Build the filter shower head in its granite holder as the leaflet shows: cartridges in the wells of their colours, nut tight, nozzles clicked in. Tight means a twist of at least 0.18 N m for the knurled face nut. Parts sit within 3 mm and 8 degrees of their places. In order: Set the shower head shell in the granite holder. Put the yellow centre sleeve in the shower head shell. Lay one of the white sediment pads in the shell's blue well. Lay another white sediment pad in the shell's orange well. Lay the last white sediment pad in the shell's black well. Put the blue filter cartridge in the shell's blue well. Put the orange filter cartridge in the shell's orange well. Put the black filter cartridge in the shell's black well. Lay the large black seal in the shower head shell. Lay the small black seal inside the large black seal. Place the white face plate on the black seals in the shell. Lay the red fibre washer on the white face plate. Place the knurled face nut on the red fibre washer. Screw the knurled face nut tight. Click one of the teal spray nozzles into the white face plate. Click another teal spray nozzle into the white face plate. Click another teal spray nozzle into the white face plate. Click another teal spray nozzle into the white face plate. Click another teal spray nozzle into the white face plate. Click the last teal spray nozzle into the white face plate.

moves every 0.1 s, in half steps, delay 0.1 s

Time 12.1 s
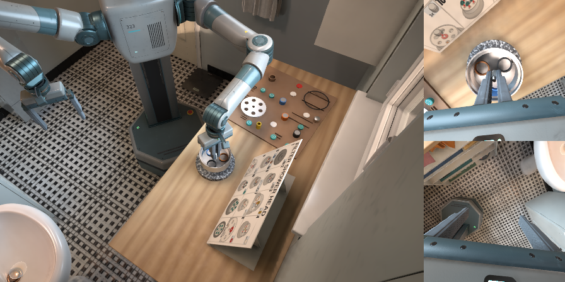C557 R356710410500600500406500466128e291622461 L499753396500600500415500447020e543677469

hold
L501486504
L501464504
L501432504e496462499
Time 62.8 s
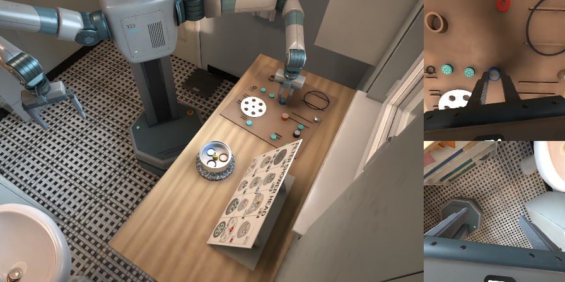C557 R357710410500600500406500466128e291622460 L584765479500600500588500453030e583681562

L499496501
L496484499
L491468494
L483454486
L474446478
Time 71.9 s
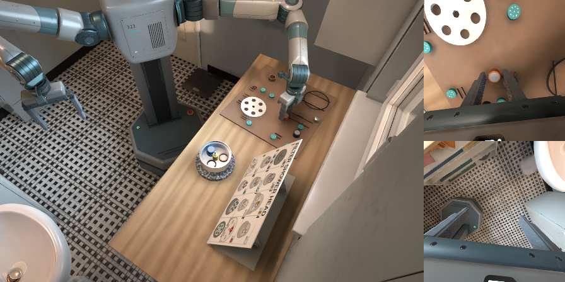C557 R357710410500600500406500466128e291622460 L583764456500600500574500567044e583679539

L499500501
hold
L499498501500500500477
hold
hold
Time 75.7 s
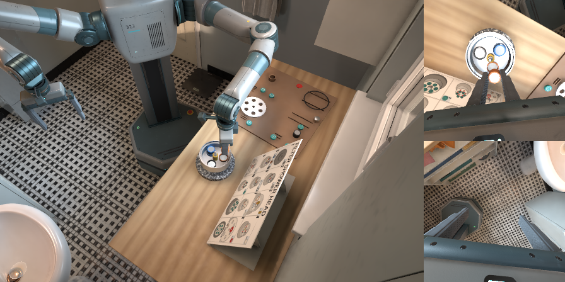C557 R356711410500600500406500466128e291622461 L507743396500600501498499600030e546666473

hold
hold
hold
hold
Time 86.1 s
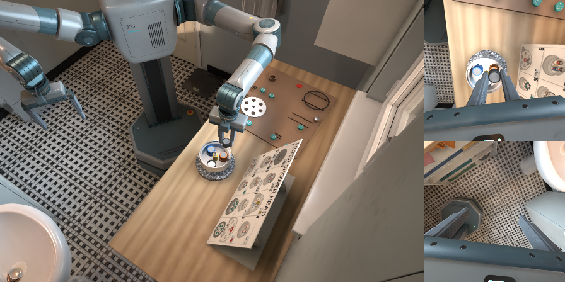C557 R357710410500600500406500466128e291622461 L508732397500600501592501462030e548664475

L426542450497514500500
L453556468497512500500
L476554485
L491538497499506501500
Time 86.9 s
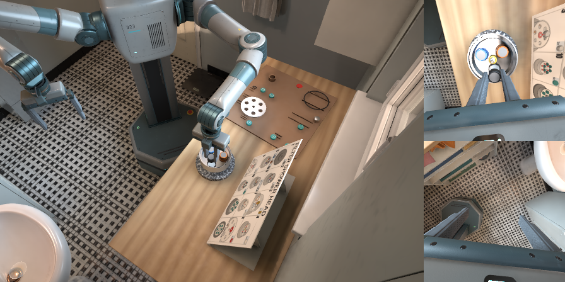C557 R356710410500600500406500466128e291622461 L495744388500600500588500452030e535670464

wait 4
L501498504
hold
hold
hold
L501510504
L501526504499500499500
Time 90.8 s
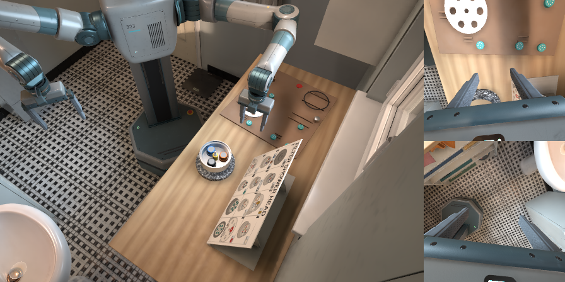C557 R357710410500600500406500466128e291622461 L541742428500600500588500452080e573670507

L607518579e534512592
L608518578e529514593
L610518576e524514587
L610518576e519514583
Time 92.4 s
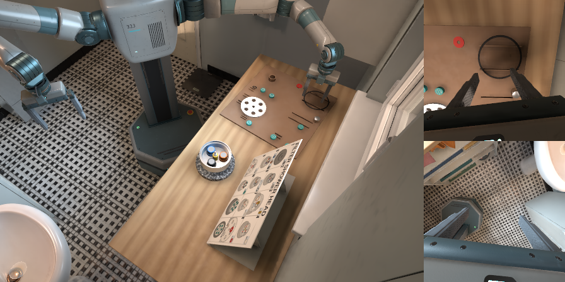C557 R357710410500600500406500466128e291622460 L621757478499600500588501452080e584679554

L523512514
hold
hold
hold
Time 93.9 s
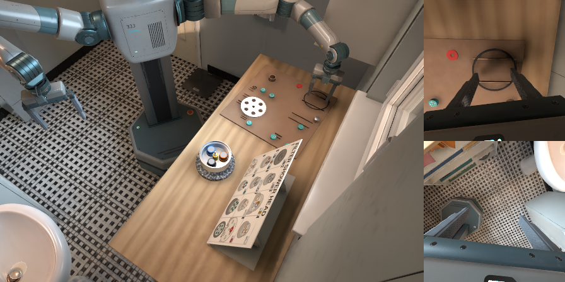C557 R357710410500600500406500466128e291622460 L626760481500600500588500452080e584680554

L499522504
L499524504
L499520501
L497514500
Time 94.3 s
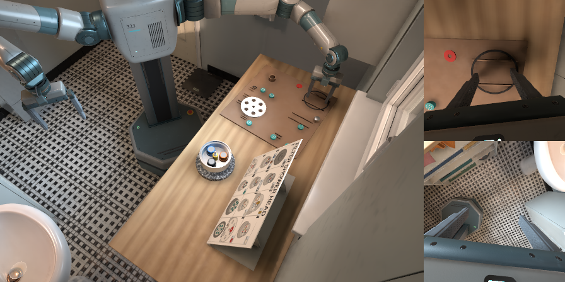C557 R357710410500600500406500466128e291622460 L627764482500600500588500453080e584681554

L497508500
L499504501500500500515
hold
hold
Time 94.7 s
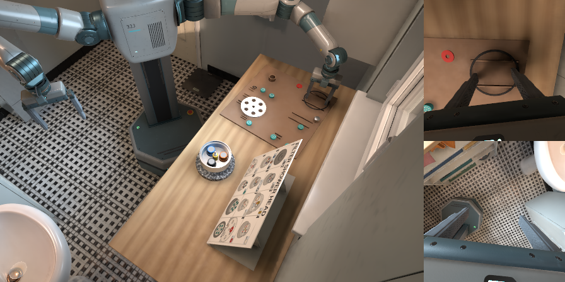C557 R357710410500600500406500466128e291622460 L627766481500600500588500453093e584682553

hold
L496494501
L486476495
L474456486
L467440479
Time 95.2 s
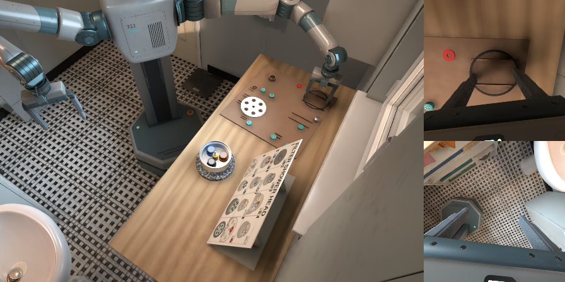C557 R357710410500600500406500466128e291622460 L626764481499600500588500453093e584682554

L466438478
L473456485
hold
hold
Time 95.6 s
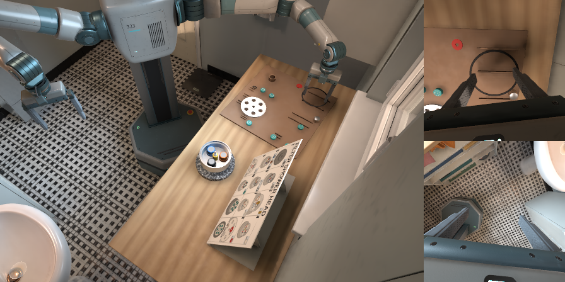C557 R357710410500600500406500466128e291622460 L620755477500600500588500453092e584679554

hold
L480494489
L457492475
L432486456
L413484443
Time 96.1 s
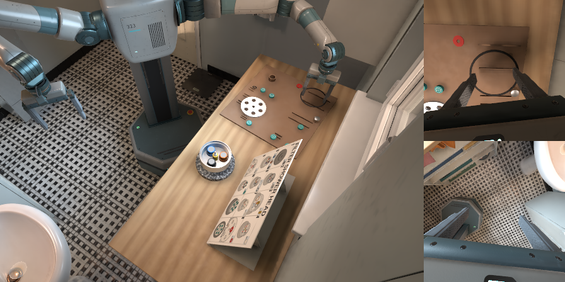C557 R357710410500600500406500466128e291622460 L617755475499600500588500453092e584679553

L399482435e498490459
L393484432e497486455
L392482431
L392482431
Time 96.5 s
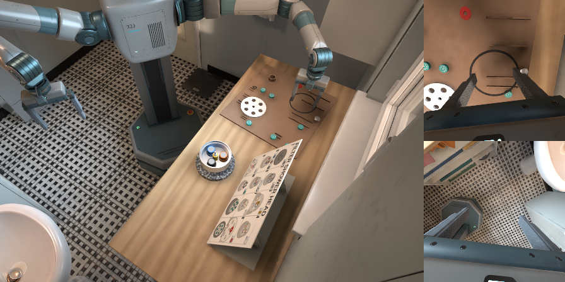C557 R357710410500600500406500466128e291622460 L601752464500600500588500453092e584677547

L392482431
L392482431
L392482431e486488425
L392482431e482484418
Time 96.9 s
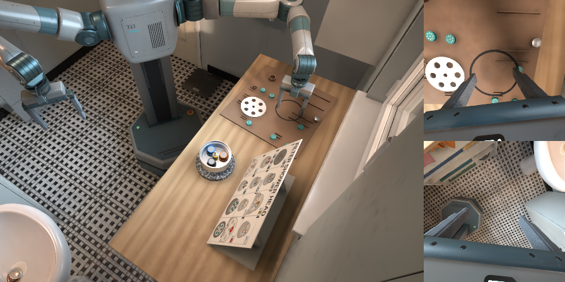C557 R357710410500600500406500466128e291622460 L582750451500600500588500453092e582676536

L392484431e479486418
L392484431e473486410
L392482431e471488413
L392482431e465484410
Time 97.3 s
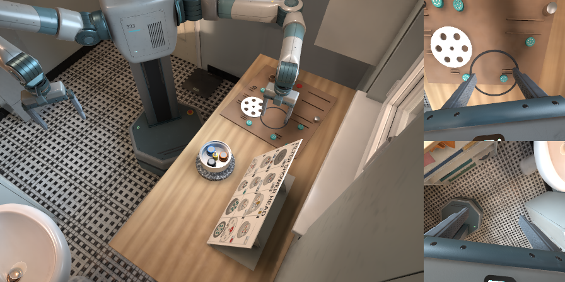C557 R357710410500600500406500466128e291622460 L563747438500600500588500453092e579673522

L393482429
L393482429
L393482432
L393484432
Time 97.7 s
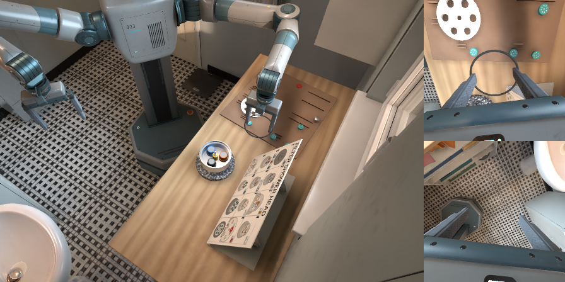C557 R357710410500600500406500466128e291622461 L544744425500600500588500453092e572670506

L393484432
L393484432
L393484432
L395484431e424488415
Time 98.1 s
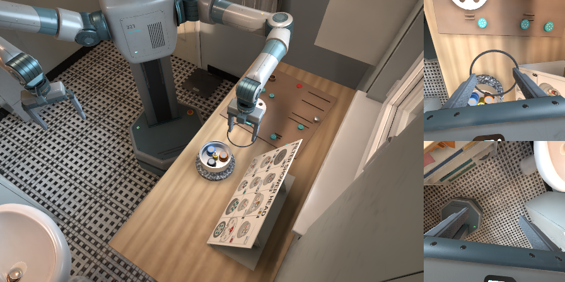C557 R357710410500600500406500466128e291622461 L525741413500600500588500453092e562669489

L397488433
L404494438
L422510451
L444520465
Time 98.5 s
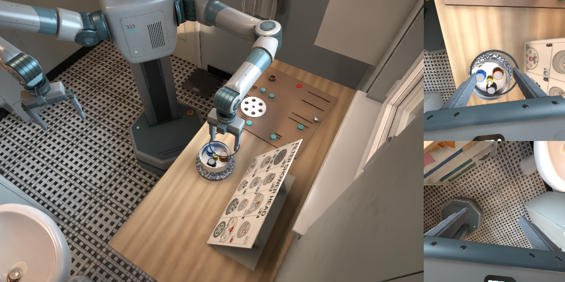C557 R356710410500600500406500466128e291622461 L506740400500600501588501453092e548667474

L470524482
L490522493
L499516501
L500510503
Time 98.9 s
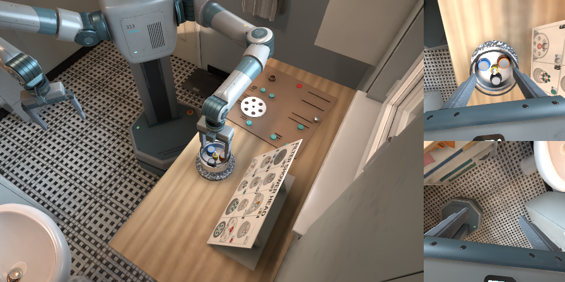C557 R356711410500600500406500466128e291622461 L499744395500600500588500453092e542669469

hold
hold
hold
hold
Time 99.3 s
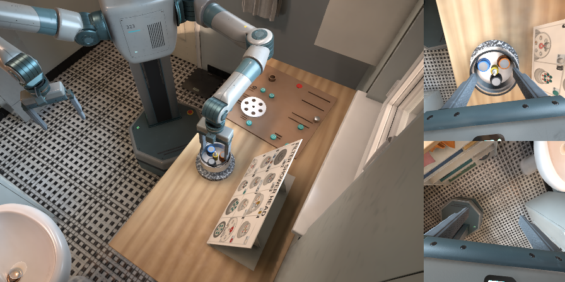C557 R356710410500600500406500466128e291622461 L499745395500600500588500453092e542670469

L503498503
hold
L504498504
L506500506
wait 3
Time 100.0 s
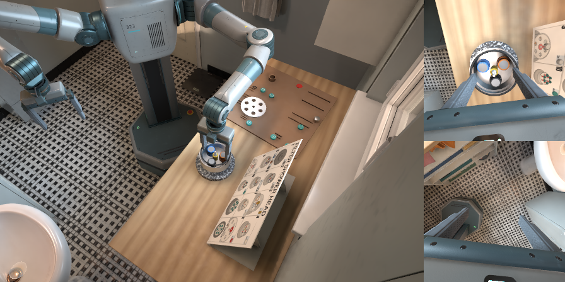C557 R356710410500600500406500466128e291622461 L499745396500600500588500453092e543670469

hold
L500502506507500496500
L500506506515500493500
L499512504515502493500
L499514501
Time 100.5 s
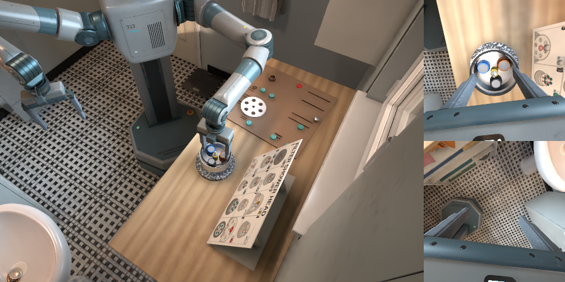C557 R356710410500600500406500466128e291622461 L499746396502600504588501453092e540671467

L500514500499500499500
L500512500492500503500
L501512501487500507500
L500510503486500509500
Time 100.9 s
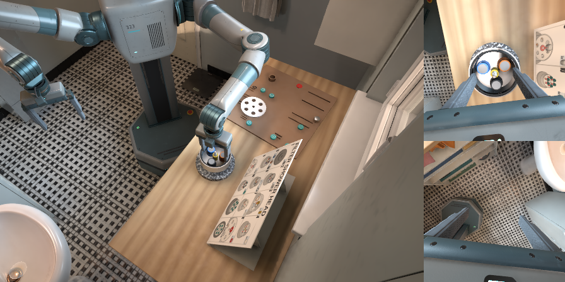C557 R356711410500600500406500466128e291622461 L499749395503600506588500452092e538672466

L500506503489500506500
L500502503
hold
hold
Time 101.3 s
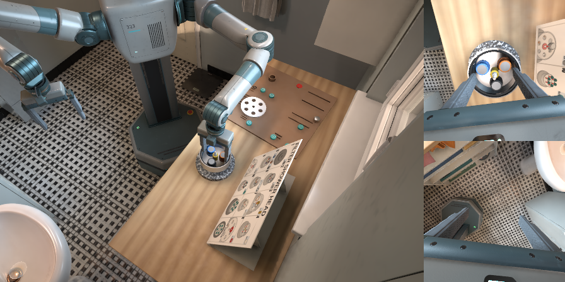C557 R357710410500600500406500466128e291622461 L499750395499600499588500452092e543673469

hold
L503498503500500500492
hold
hold
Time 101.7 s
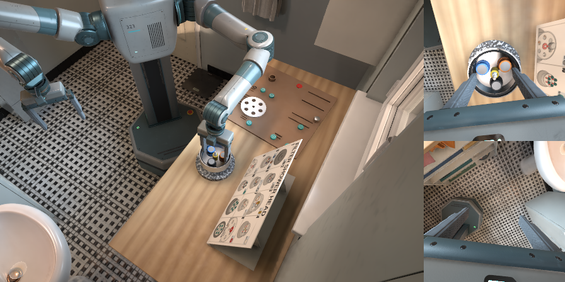C557 R356710410500600500406500466128e291622461 L499750395499600499588500452084e543673469

L500498503
L500494503
L501476507
L507456515
L522450544497500503500
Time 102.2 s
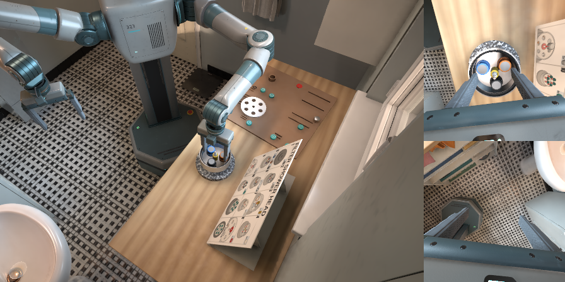C557 R356711410500600500406500466128e291622461 L499748396499600499588500452084e543673469

L535458573496500504500
L549476598494500506500
L555492610494500506500e589492598
L557504614494500506500
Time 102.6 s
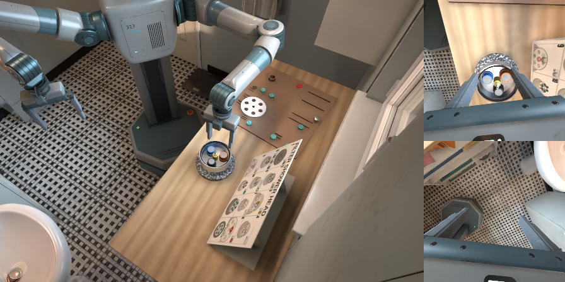C557 R356710410500600500406500466128e291622461 L505742408497600496588500452084e553669479

L555510615493500507460
L555514615492500509460
L555516615489500509460
L555514615489500509487
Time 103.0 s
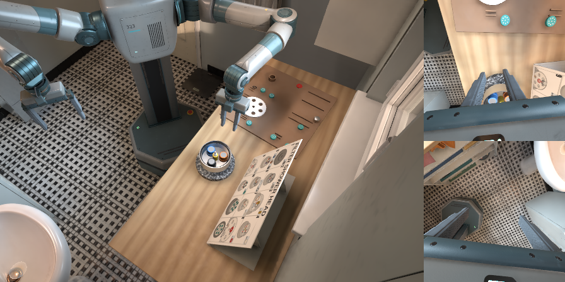C557 R356710410500600500406500466128e291622461 L515744428493599490588501452044e569670500

L554514614489500509500
L554514614487500510500
L554514611487500510500
L552512613486500511500
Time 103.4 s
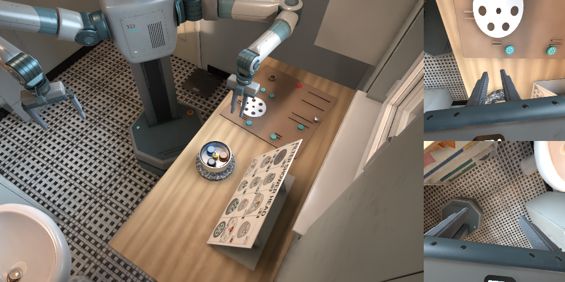C557 R357710410500600500406500466128e291622461 L525747448488598482588502452031e580675527

L554512611487500510500
L554512614487500510500
L552512613487500510500
L552512613489500509500
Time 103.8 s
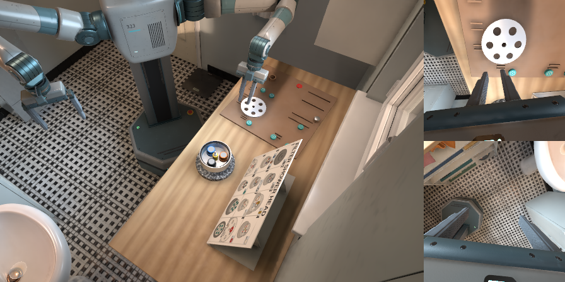C557 R357710410500600500406500466128e291622460 L535749468482595474588503452031e584680559

L554514611489500509500
L555512612490500507500
L555514612493500507500e438516652
L551514608493500507500
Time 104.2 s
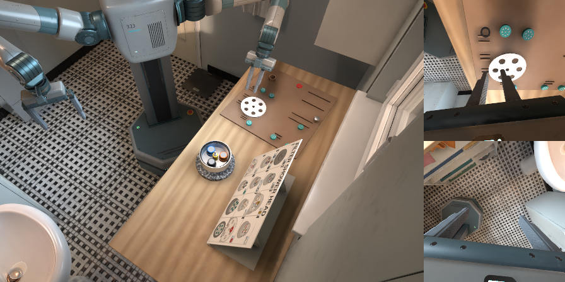C557 R357710410500600500406500466128e291622460 L545751488477592467587504452031e577682590

L546518601494500506500
L536522583496500504500
L526524562
L515516534499498501500
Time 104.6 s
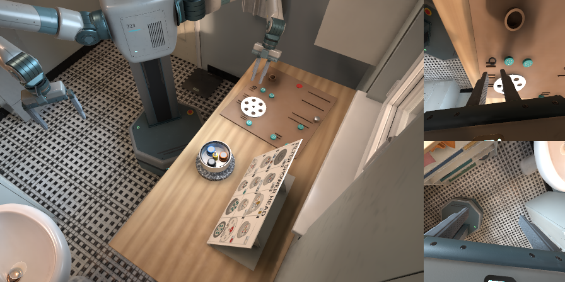C557 R357710410500600500406500466128e291622460 L553755505474589463587505451031e566685613

L504508516
hold
hold
hold
hold
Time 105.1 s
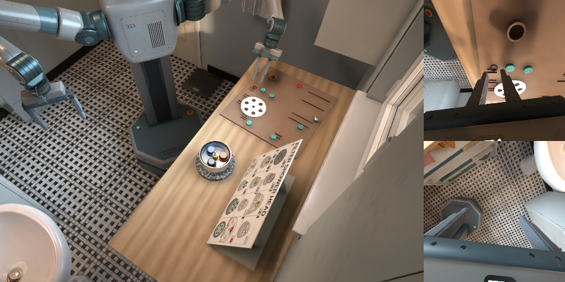C557 R357710410500600500406500466128e291622460 L554757508474589463588506452031e563685617

hold
L496498499
hold
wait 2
L496510499499502501500
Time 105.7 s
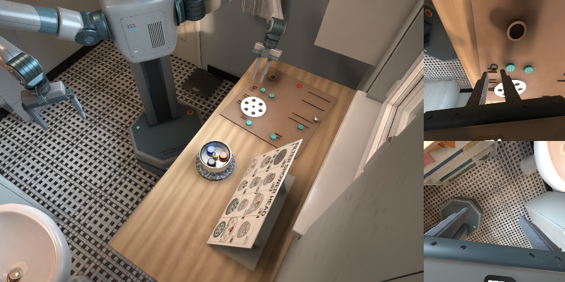C557 R357710410500600500406500466128e291622460 L554757508474589463588506452031e563685617

L493522493
L490534487
L487538485499500501500
L489532486
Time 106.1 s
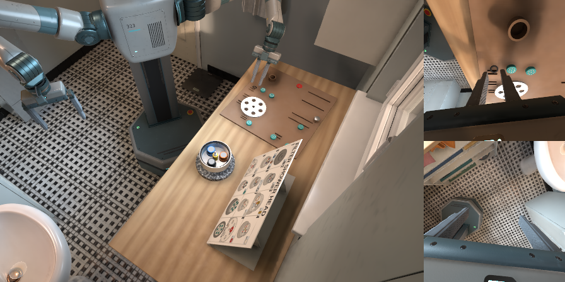C557 R357710410500600500406500466128e291622460 L552761506473589463587506451031e564684615

L491524492
L494512494
L496506499
hold
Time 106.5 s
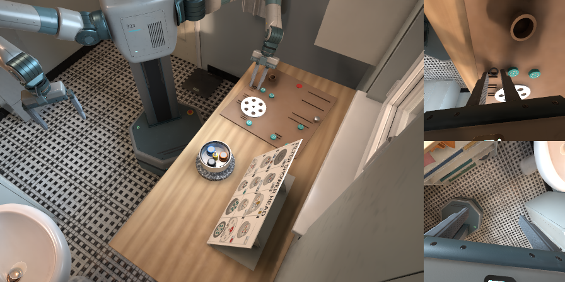C557 R357710410500600500406500466128e291622460 L551765504472588462587506451031e566684612

hold
hold
L499498501500500500497
L499498501500500500508
L499498501500500500497
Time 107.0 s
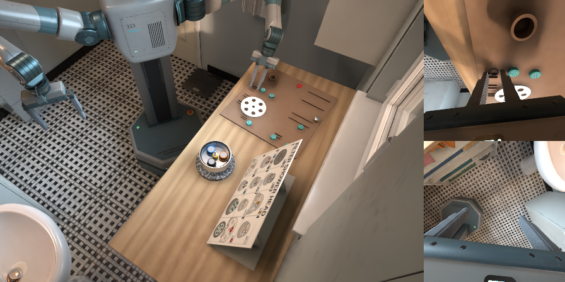C557 R357710410500600500406500466128e291622460 L551766504473588462587506451028e566684612

hold
L499498501500500500497
hold
hold
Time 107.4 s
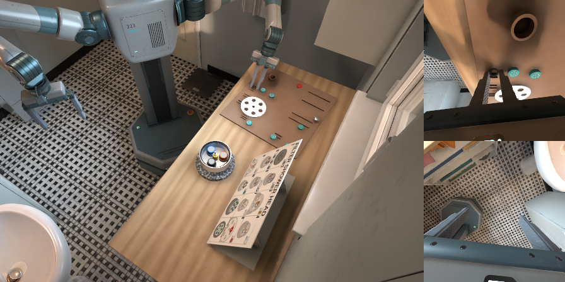C557 R357710410500600500406500466128e291622460 L551766504472588462587506451023e566684612

L500498500499500499497
L499490499e499506501
L496478496500500500496e500508500
L491462489500500500508
L486452478
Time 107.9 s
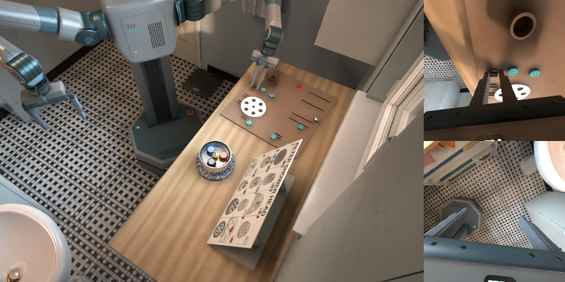C557 R357710410500600500406500466128e291622460 L551764504473588462587506451023e566685612

L484452470
L484454470
L488466478
L491480489
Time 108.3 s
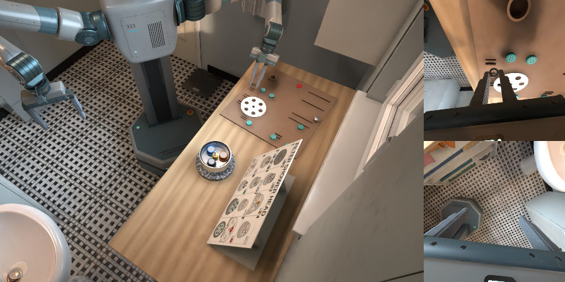C557 R357710410500600500406500466128e291622460 L549756499473589462587506451023e568685609

hold
hold
hold
L487496479
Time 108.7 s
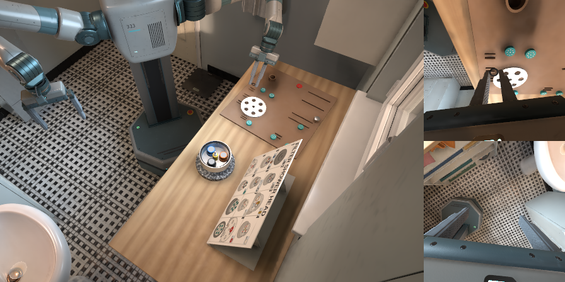C557 R357710410500600500406500466128e291622460 L548754498473588462587506451023e569684608

L477492455501500499500
L462488424504500496500
L454484404506500494500
L445482390506500494500
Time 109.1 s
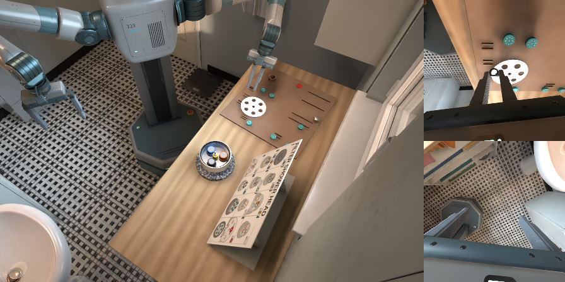C557 R357710410500600500406500466128e291622460 L543753488474589464587506451023e573684599

L441480386506500494500
L442480385507500493500
L442480385507500493500e522476323
L442480385508500491500e511468320
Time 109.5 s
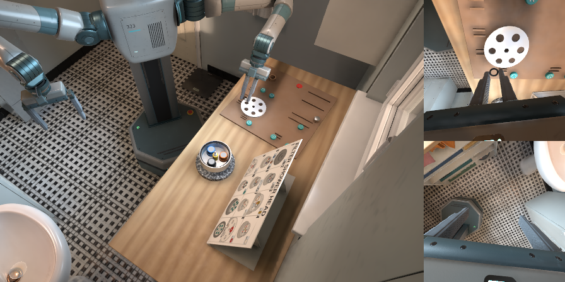C557 R357710410500600500406500466128e291622460 L534750468477592468587505452023e582681571

L442480385508500491500
L442480385510500490500
L441480386510500490500
L442480385508500489500
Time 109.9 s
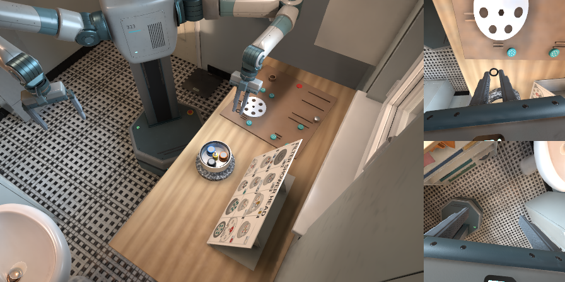C557 R357710410500600500406500466128e291622460 L524747447482595474587503452023e583676539

L443482386508498489500
L443480386508498491500
L443480386508500491500e429476355
L442480385507500493500e423476367
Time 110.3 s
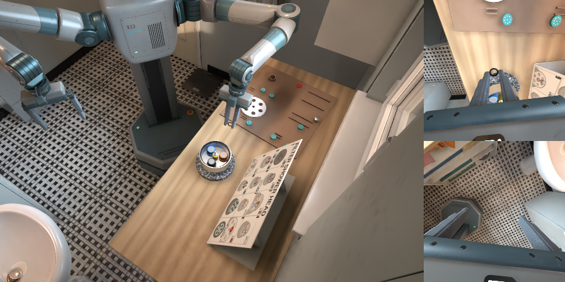C557 R357710410500600500406500466128e291622461 L513744426488597481588501452023e574671510

L442482385506500491500e415478372
L444484389504500493500
L446486395503500494500
L457494413501500496500
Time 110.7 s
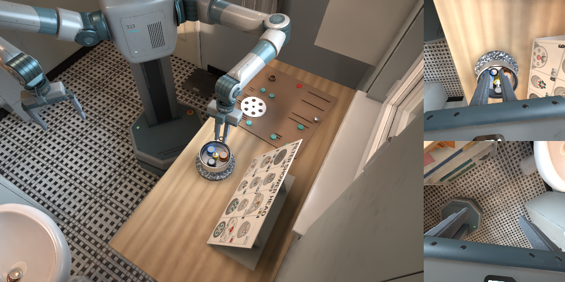C557 R356711410500600500406500466128e291622461 L503741405492599485588500452023e560667487

L468502432
L484508462
L494506486
L500504500500500500500
